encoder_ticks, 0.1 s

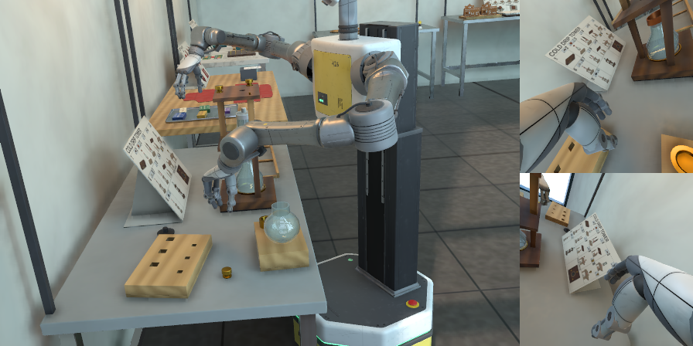R joints -34 87 49 124 99 -66 1, 441 -520 316, 0 0 -100, 92 39 0, 89, tips 10 -1 133, 26 104 135, 7 104 135, -11 44 71. L joints 62 62 -68 111 90 -47 -15, 615 165 123, -1 0 -100, -32 95 0, 40, tips 14 -23 134, 26 -79 135, 7 -79 135, -11 -44 72. Torso joints 654. Base. Camera 1101 1451 727, -40 -85 -35, -89 45 -7
1658,3039,2610,3461,3174,1292,2064,89,10,-1,133,26,104,135,7,104,135,-11,44,71,2751,2752,1277,3305,3069,1513,1879,40,14,-23,134,26,-79,135,7,-79,135,-11,-44,72,654,0,0,2048

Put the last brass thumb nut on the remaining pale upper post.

1658,3038,2610,3461,3174,1292,2064,89,10,-1,133,26,104,135,7,104,135,-11,44,71,2740,2746,1270,3305,3039,1525,1894,40,14,-22,134,26,-78,135,6,-78,135,-11,-43,71,654,0,0,2048
